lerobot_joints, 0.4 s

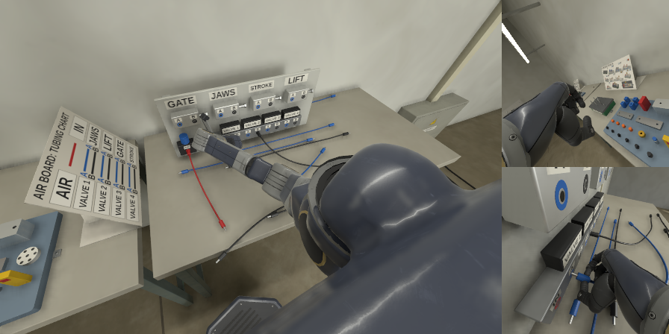R joints 28 49 -53 51 -9 -86 134, 627 -409 890, 45 -17 -88, -35 -94 0, 2, tips 18 34 106, 19 57 108, 6 45 62, -11 44 55, -22 42 51. L joints 63 46 -45 126 4 -90 31, 480 414 1204, 47 32 -82, -67 -47 -57, 9, tips 18 -30 106, 18 -64 108, 7 -43 75, -10 -40 66, -22 -39 60. Torso joints 656. Base. Head -42 50. Camera 91 -51 1513, 48 -43 -77, -67 -74 0
{"right_j1.pos": 28.3, "right_j2.pos": 48.8, "right_j3.pos": -53.0, "right_j4.pos": 50.7, "right_j5.pos": -8.6, "right_j6.pos": -85.6, "right_j7.pos": 133.9, "right_grip.pos": 3, "right_thumb_x.pos": 17.7, "right_thumb_y.pos": 33.8, "right_thumb_z.pos": 106.2, "right_index_x.pos": 19.1, "right_index_y.pos": 57.5, "right_index_z.pos": 107.6, "right_middle_x.pos": 6.4, "right_middle_y.pos": 45.1, "right_middle_z.pos": 61.7, "right_ring_x.pos": -10.6, "right_ring_y.pos": 43.9, "right_ring_z.pos": 55.2, "right_little_x.pos": -22.0, "right_little_y.pos": 42.4, "right_little_z.pos": 50.7, "left_j1.pos": 63.3, "left_j2.pos": 45.9, "left_j3.pos": -44.7, "left_j4.pos": 125.9, "left_j5.pos": 4.2, "left_j6.pos": -90.4, "left_j7.pos": 30.9, "left_grip.pos": 9, "left_thumb_x.pos": 17.7, "left_thumb_y.pos": -29.8, "left_thumb_z.pos": 106.4, "left_index_x.pos": 17.6, "left_index_y.pos": -64.4, "left_index_z.pos": 107.8, "left_middle_x.pos": 6.5, "left_middle_y.pos": -43.2, "left_middle_z.pos": 74.8, "left_ring_x.pos": -9.8, "left_ring_y.pos": -39.9, "left_ring_z.pos": 66.0, "left_little_x.pos": -21.6, "left_little_y.pos": -39.3, "left_little_z.pos": 59.9, "t1.pos": 656.2, "forward.pos": 0.0, "left.pos": 0.0, "turn_left.pos": 0.0, "pan.pos": -41.9, "tilt.pos": 49.9}

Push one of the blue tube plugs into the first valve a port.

{"right_j1.pos": 27.6, "right_j2.pos": 50.1, "right_j3.pos": -52.3, "right_j4.pos": 49.9, "right_j5.pos": -8.2, "right_j6.pos": -85.8, "right_j7.pos": 133.2, "right_grip.pos": 0, "right_thumb_x.pos": 21.5, "right_thumb_y.pos": 49.9, "right_thumb_z.pos": 97.1, "right_index_x.pos": 22.4, "right_index_y.pos": 41.5, "right_index_z.pos": 97.6, "right_middle_x.pos": 6.4, "right_middle_y.pos": 45.1, "right_middle_z.pos": 62.7, "right_ring_x.pos": -10.6, "right_ring_y.pos": 42.9, "right_ring_z.pos": 56.2, "right_little_x.pos": -21.7, "right_little_y.pos": 42.1, "right_little_z.pos": 50.2, "left_j1.pos": 63.3, "left_j2.pos": 45.9, "left_j3.pos": -44.7, "left_j4.pos": 125.8, "left_j5.pos": 4.1, "left_j6.pos": -90.4, "left_j7.pos": 30.9, "left_grip.pos": 10, "left_thumb_x.pos": 17.7, "left_thumb_y.pos": -29.7, "left_thumb_z.pos": 106.3, "left_index_x.pos": 17.5, "left_index_y.pos": -64.5, "left_index_z.pos": 107.7, "left_middle_x.pos": 6.5, "left_middle_y.pos": -43.2, "left_middle_z.pos": 74.8, "left_ring_x.pos": -10.1, "left_ring_y.pos": -40.0, "left_ring_z.pos": 66.5, "left_little_x.pos": -21.1, "left_little_y.pos": -38.5, "left_little_z.pos": 59.2, "t1.pos": 656.2, "forward.pos": -0.3, "left.pos": -0.2, "turn_left.pos": 0.0, "pan.pos": -41.8, "tilt.pos": 50.0}
